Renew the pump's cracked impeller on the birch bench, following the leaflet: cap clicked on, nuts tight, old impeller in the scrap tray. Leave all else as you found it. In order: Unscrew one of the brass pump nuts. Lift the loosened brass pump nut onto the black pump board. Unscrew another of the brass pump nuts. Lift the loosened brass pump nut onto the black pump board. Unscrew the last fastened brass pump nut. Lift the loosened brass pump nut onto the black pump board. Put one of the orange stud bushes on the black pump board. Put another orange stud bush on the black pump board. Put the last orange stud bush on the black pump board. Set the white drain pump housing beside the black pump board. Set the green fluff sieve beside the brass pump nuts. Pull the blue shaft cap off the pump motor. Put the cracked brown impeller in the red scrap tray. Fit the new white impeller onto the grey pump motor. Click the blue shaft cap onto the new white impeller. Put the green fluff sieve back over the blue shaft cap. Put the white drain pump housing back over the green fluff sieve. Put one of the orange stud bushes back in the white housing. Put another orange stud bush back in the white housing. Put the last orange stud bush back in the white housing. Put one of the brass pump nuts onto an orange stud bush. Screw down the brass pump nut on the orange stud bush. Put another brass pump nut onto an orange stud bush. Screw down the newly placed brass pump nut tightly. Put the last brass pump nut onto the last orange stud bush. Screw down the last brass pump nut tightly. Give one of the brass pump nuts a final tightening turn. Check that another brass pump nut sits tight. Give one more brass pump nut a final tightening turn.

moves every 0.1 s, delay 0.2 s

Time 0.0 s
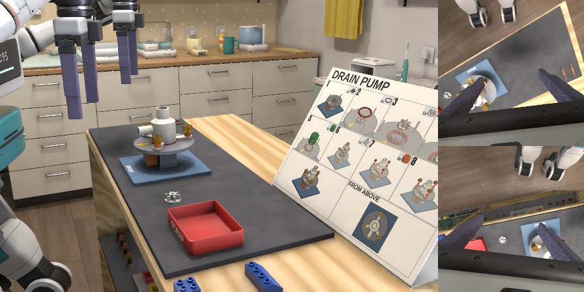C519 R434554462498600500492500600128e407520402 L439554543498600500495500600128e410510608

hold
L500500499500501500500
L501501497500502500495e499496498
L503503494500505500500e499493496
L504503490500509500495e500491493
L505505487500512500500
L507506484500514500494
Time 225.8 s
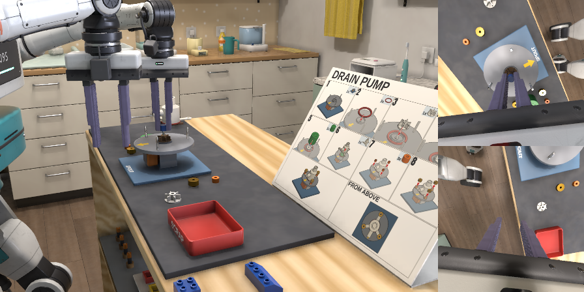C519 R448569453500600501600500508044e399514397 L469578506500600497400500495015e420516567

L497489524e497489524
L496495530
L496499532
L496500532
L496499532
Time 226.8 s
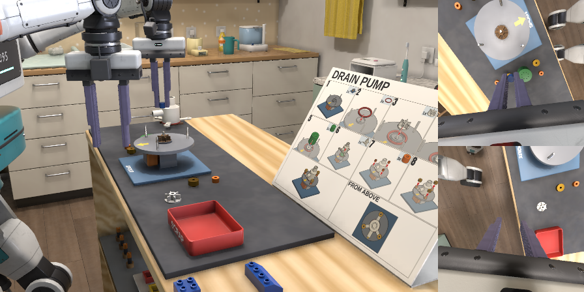C519 R448569453500600502600500509044e399514397 L465571534500600497400500495015e416510594

R505500517500496500500 L495498532
R507500521500496500500 L495498532
R508500525500496500500 L495499529
R508501528500495500500 L496499526
R508502528500495500500 L497499522e490498514
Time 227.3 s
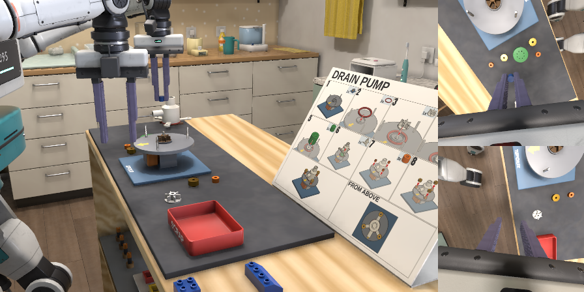C519 R450569461500600501599500514044e404512403 L462570552500600497400500495015e410511609

R509501527500495500500 L498500517
R509500527501495500500 L499500511
R508501528501495499500e511495522 L499500506
R508500528500495499500 L499500502
R508499527500495500500
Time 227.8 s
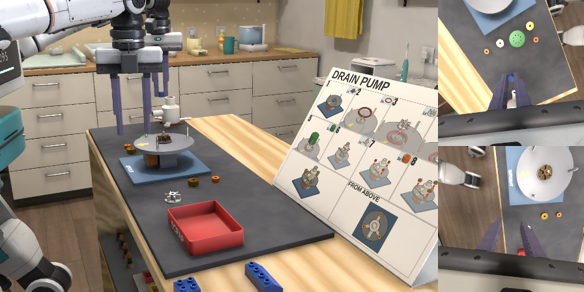C519 R455570476499600501597501523044e413511415 L461570563500600497400500495015e405512617

R508501527500495500500
R509501526500495499503
R509500527501494499500
R509501528501495500500
R510501527500495500500
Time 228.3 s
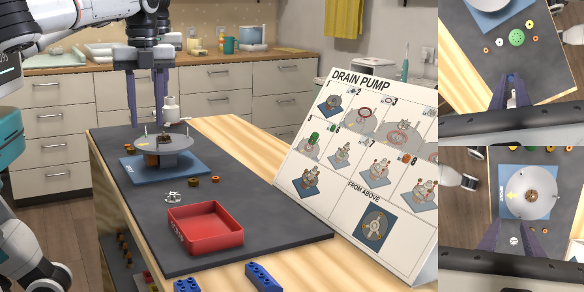C519 R459570491499600501595501533044e419510429 L461570564500600498400500495015e405512617

R510502525500495499503
R508509522500496499496
R505516518500496500500 L500500500
R503521511
R501522505501499499496
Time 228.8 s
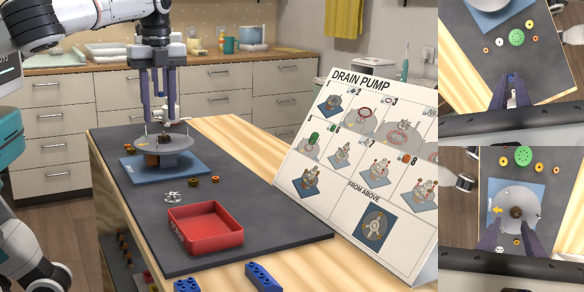C519 R464572506499600501591501542047e424511444 L461570564500600498400500495015e405512617

R500519501
R501515499 L500500500
R501510500
R501506501
hold
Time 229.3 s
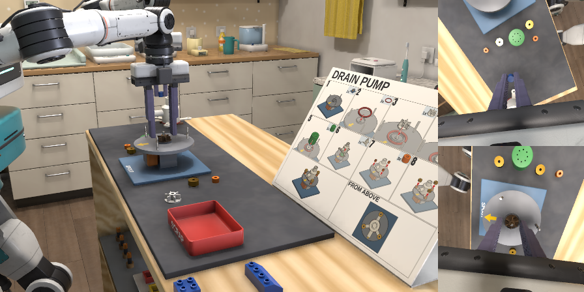C519 R465582508499600501590500544042e425517445 L461570564500600498400500495015e405512617

hold
hold
R500500499500500500496
hold
hold
hold
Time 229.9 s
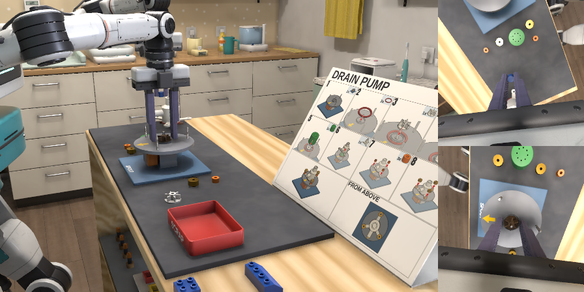C519 R465584509499600502590500544042e426517445 L461570564500600498400500495015e405512617

R500500500500500500496
hold
R500500500500500500496
hold
R499500500500500500496
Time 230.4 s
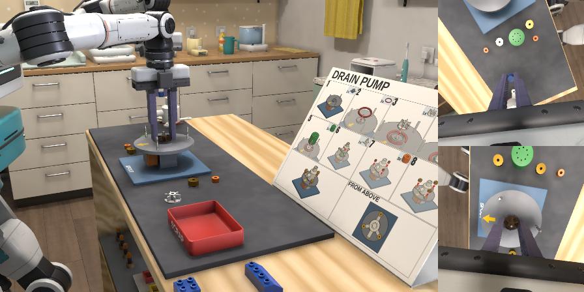C519 R465584509499600502590500544030e426517445 L461570564500600498400500495015e405512617

hold
R499500500500500500496
hold
R499499500
R499498500
R500496500
R500494501
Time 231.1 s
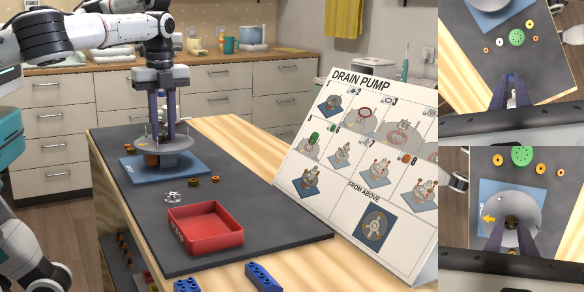C519 R465584509500600502590500544029e426517445 L461570564500600498400500495015e405512617

R500494501
R500495500
R500495500
R500496500
R500497500
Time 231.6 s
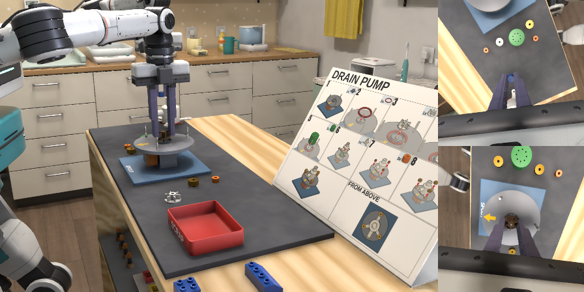C519 R465581509500600502590500544029e425516445 L461570564500600498400500495015e405512617

hold
hold
hold
R500498500
R500495500
R500491500
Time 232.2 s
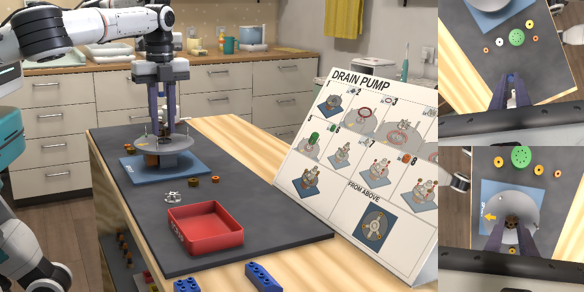C519 R465580509500600502590500544029e425516446 L461570564500600498400500495015e405512617

R499487500e498490503
R500482497
R503479492
R506486483
R508494475
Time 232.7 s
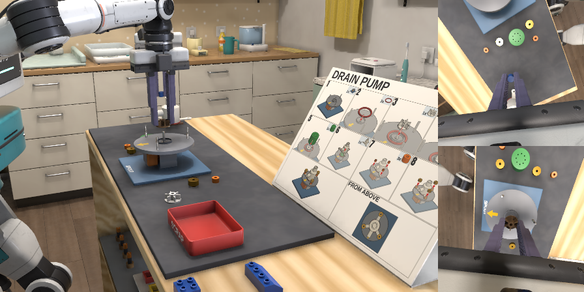C519 R465573508500600502590500544029e424512446 L461570564500600498400500495015e405512617

R508499470
R508500469
R509502470499500501500
R509503471
R509503472
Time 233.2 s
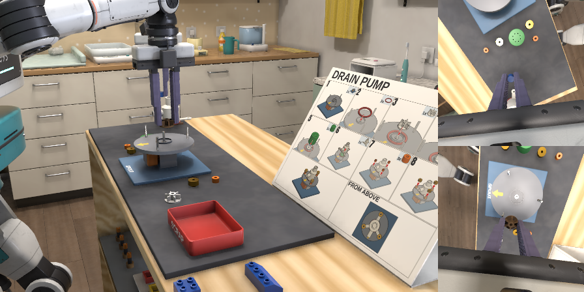C519 R470570493499600502590500544029e422511437 L461570564500600498400500495015e405512617

R508503472
R508503471
R509504471
R510504471
R511505471
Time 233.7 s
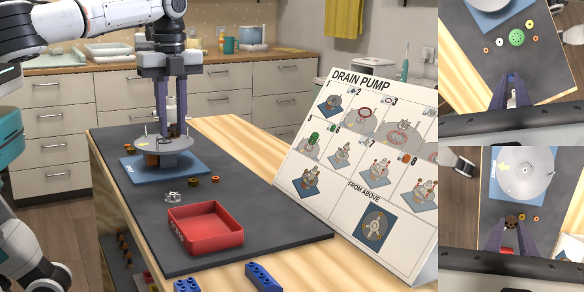C519 R475572477499600501590500544029e421514428 L461570564500600497400500495015e405512617

R510505472
R509505472
R509506472500501499500
R510507472
R510508471
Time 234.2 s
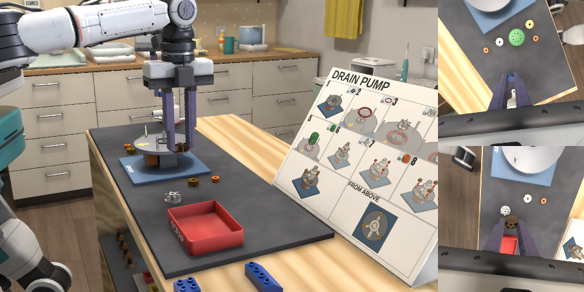C519 R480575461499600501590500544029e419516422 L461570564500600498400500495015e405512617

R510508471499500500500e498502495
R510507472
R510506472
R509507471
R509508471
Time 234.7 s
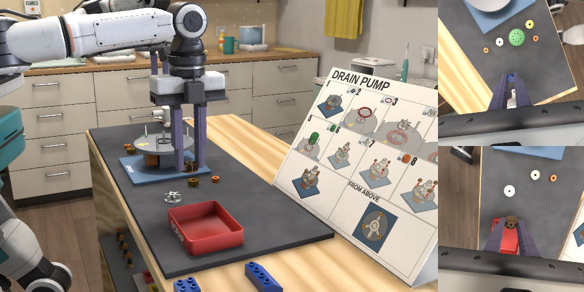C519 R486579445499600501590500543029e418519418 L461570564500600498400500495015e405512617

R509509473
R509511475
R506518481
R504525488
R502526495
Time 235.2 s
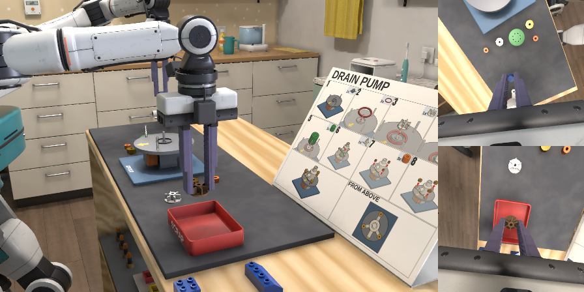C519 R490584430499600501590500543029e418523417 L461570564500600498400500495015e405512617

R500525499
R500521500
R501516499
R501511499
R501506500
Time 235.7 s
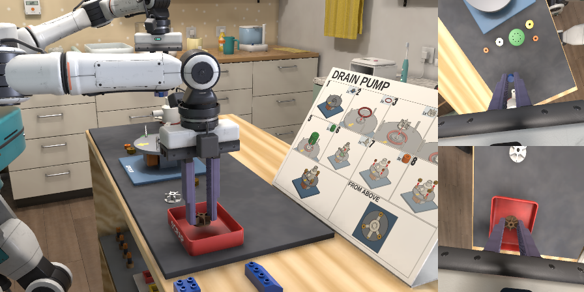C519 R491598428499600501590500543029e419529416 L461570564500600498400500495015e405512617

R500503500
hold
hold
hold
R500500500501501500514
hold
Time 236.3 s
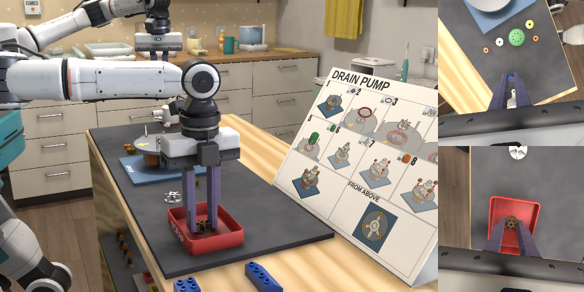C519 R491600428499600501590500543029e419530416 L461570564500600498400500495015e405512617

R500500500500500500500
hold
hold
hold
R500499500
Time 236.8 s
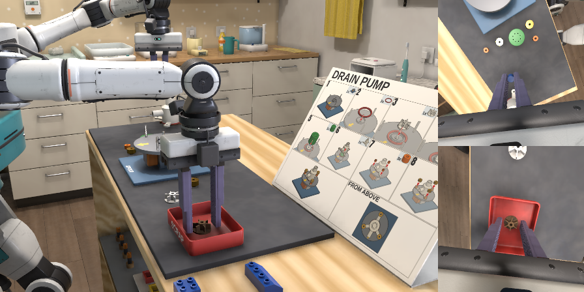C519 R491600428499600501590500543043e419530416 L461570564500600498400500495015e405512617

R500497500
R500494500
R500491500
R500486500
R500481500
R499479502
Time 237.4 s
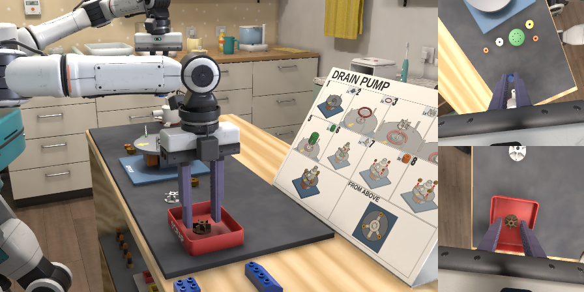C519 R491597428499600501590500543043e419529416 L461570564500600498400500495015e405512617

R498479505
R495484511
R491492517
R489498520
R488500521
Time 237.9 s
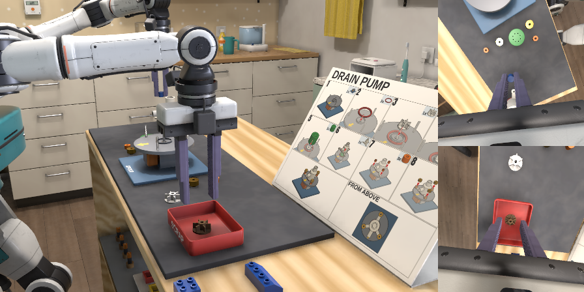C519 R490587431500600501590500543043e418525416 L461570564500600498400500495015e405512617

R488501522e497495497
R489501522
R489500522
R489500522
R489501522
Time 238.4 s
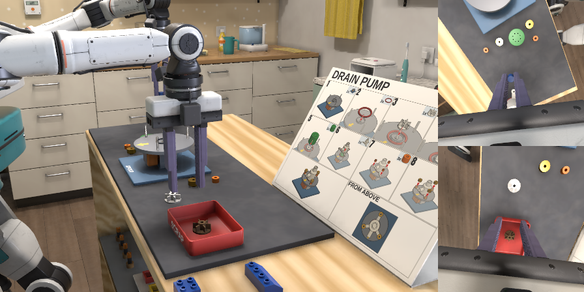C519 R483587443500600501590500543043e416523413 L461570564500600498400500495015e405512617

R489502523
R490502523
R490502523
R490506520
R492513516
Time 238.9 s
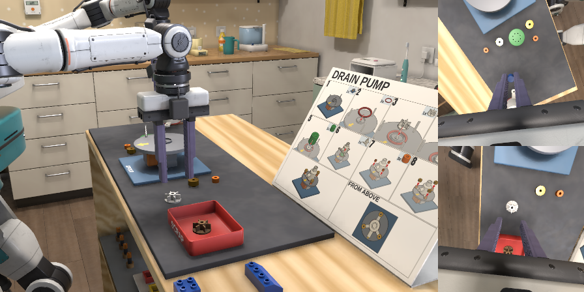C519 R477588456500600501591500543043e416522414 L461570564500600498400500495015e405512617

R495519510
R497522504
R499520501
R500515500
R500510500
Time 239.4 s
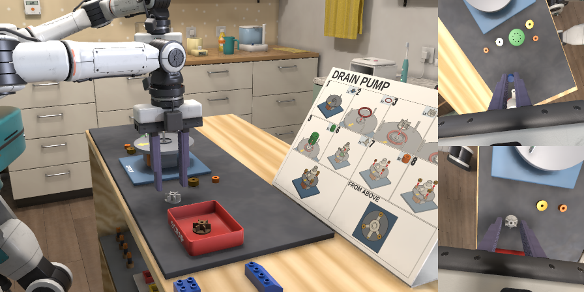C519 R474597462499600501591500543043e417525415 L461570564500600498400500495015e405512617

R501506499
R501504499
hold
hold
hold
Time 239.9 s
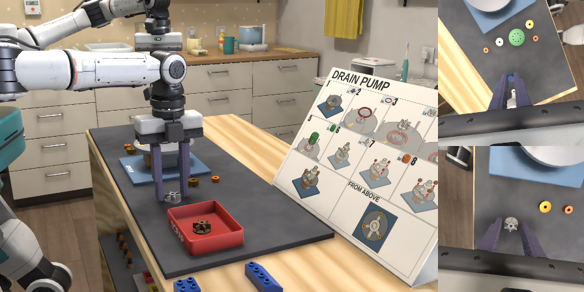C519 R474601462499600501590500543043e418527415 L461570564500600498400500495015e405512617

hold
R501499500500500500497
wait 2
R500500500500500500497
R500500500500500500497
R500500500500500500497
R500500500500500500497
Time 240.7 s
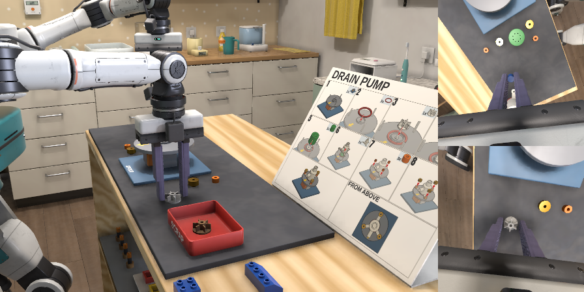C519 R474601462499600501590500543038e418527415 L461570564500600498400500495015e405512617

R500500500500500500497
R500500500500500500497
R500500500500500500497
R500500500500500500497
R500500500500500500497
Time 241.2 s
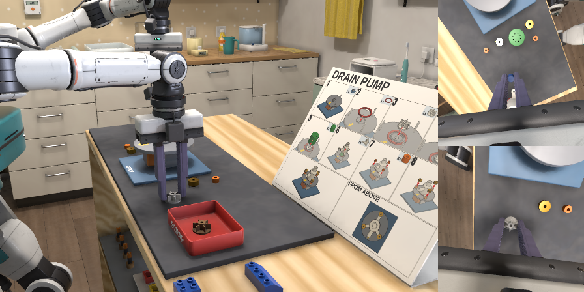C519 R474601462499600501590500543031e418527415 L461570564500600498400500495015e405512617

hold
R500500500500500500497
hold
R500498500
R500495500
R500491500
R500488500
R500484499
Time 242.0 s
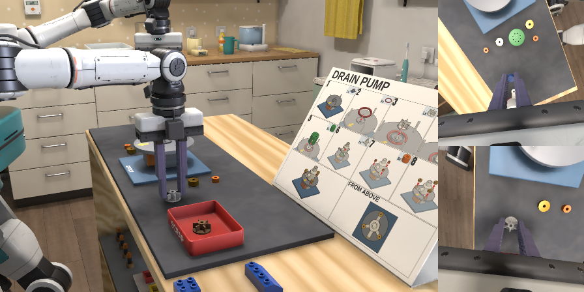C519 R474599462499600501590500543029e418527415 L461570564500600498400500495015e405512617

R500480499e499488502
R500478500
R500477501
R499477504
R498477508
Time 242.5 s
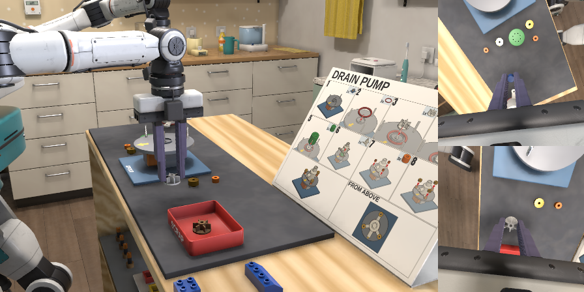C519 R474589462499600502590500543029e417522415 L461570564500600498400500495015e405512617

R498478513
R497480517
R496485519
R496488521
R495490522
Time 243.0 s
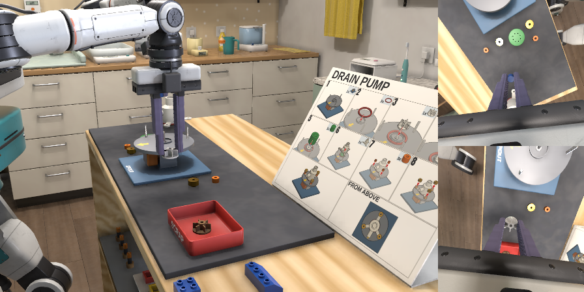C519 R473577468499600501590500543029e417517419 L461570564500600498400500495015e405512617

R494491523
R495492523
R495492523
R495494524
R495495524
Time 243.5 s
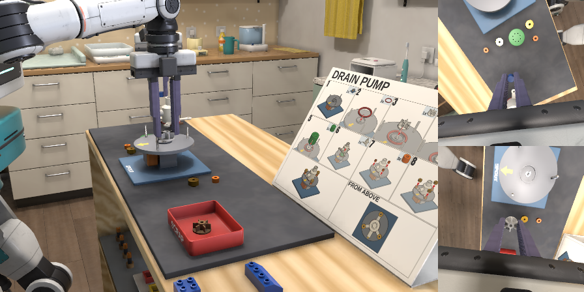C519 R470572481499600501590500543029e420514426 L461570564500600498400500495015e405512617

R496497525
R496498525e503494518
R496499525
R496500525
R495501525
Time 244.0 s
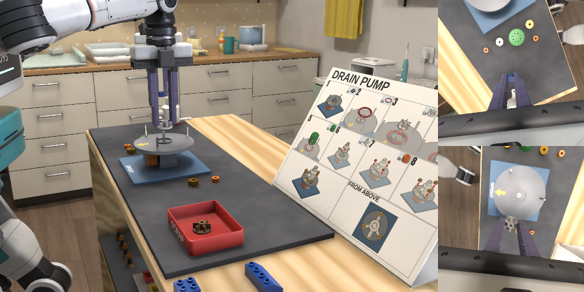C519 R468570494499600501591500542029e422511436 L461570564500600498400500495015e405512617

R495502525
R496505521
R497508516
R498511509
R499512503
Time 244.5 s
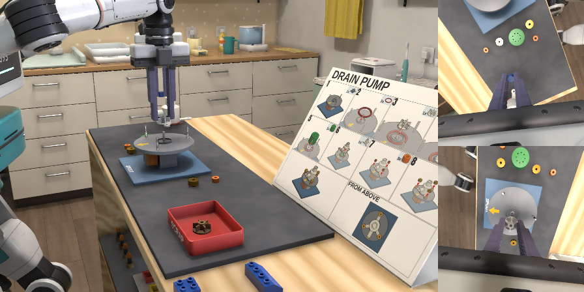C519 R465571507499600501590500543029e424511446 L461570564500600498400500495015e405512617

R500509500
R500505500
R500502500
hold
hold
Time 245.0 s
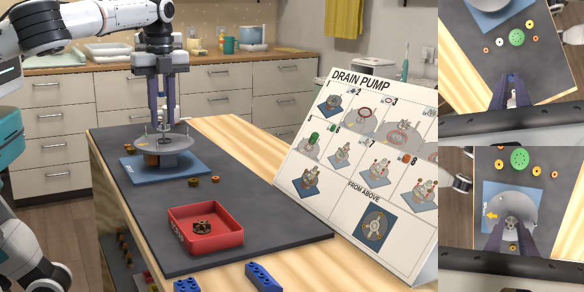C519 R465576509499600501591500543029e424513447 L461570564500600498400500495015e405512617

R500501501
R501502501
R501503501
R500503501
R500503500
R500502500
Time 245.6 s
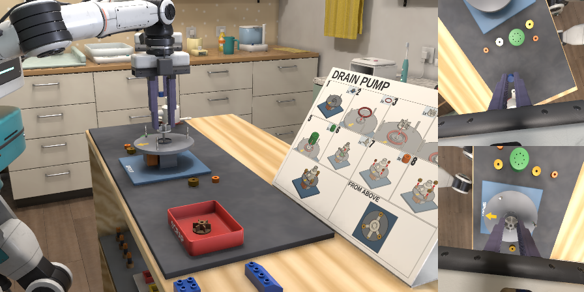C519 R465577509499600501590500543029e425514447 L461570564500600498400500495015e405512617

R501503500
R501504500
hold
hold
hold
hold
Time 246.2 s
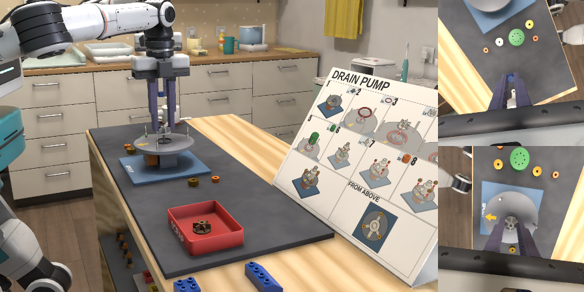C519 R465578509499600501590500543029e425514447 L461570564500600498400500495015e405512617

R501501500
R501502500
R501503500
R501504499
R501506499
R501507500
R501507500
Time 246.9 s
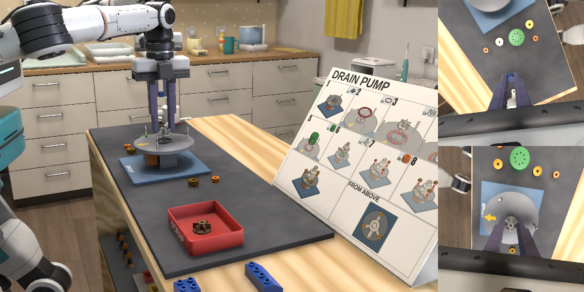C519 R465579509499600501590500543029e425515447 L461570564500600498400500495015e405512617

R501506500
R501505500
R501504500
R501504499
R501503499
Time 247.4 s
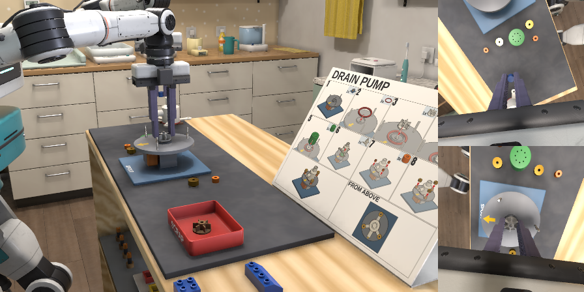C519 R465583509499600501590500543029e425516446 L461570564500600498400500495015e405512617

hold
hold
R501501500500500500513
hold
hold
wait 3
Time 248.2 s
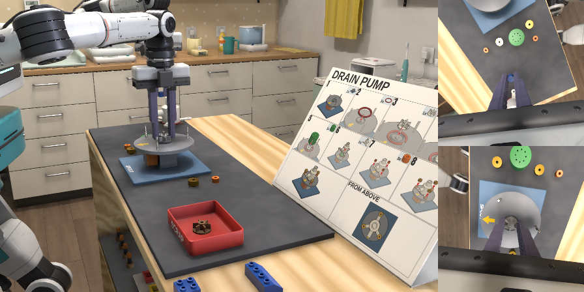C519 R465584509499600502590500543033e426517446 L461570564500600498400500495015e405512617

hold
hold
R500498500
R500495500
R499490500
R499486500
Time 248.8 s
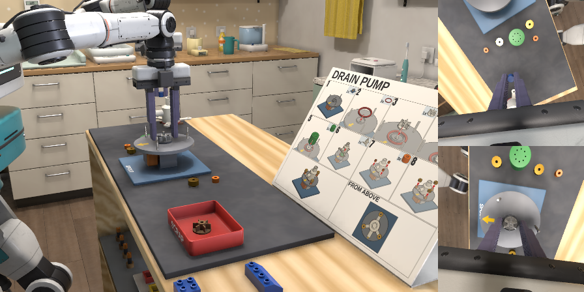C519 R465583509499600502590500543042e426517446 L461570564500600498400500495015e405512617

R500482499
R501479498500500500503
R505481492
R510485484500499500497
R514492479500499500497
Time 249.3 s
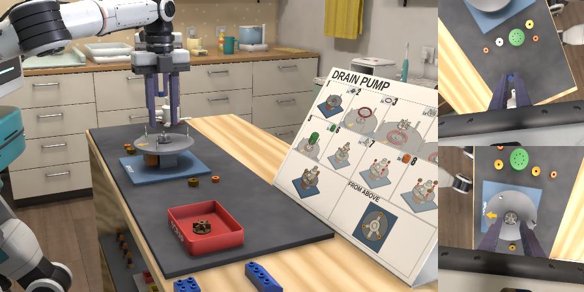C519 R466574509499600502590500543042e425513447 L461570564500600498400500495015e405512617

R515498477499499500500
R516501477499499500500 L500500498
R517501477500499500497 L500500496
R516501476500499500500 L501500491
R516501476500498500500 L502500486
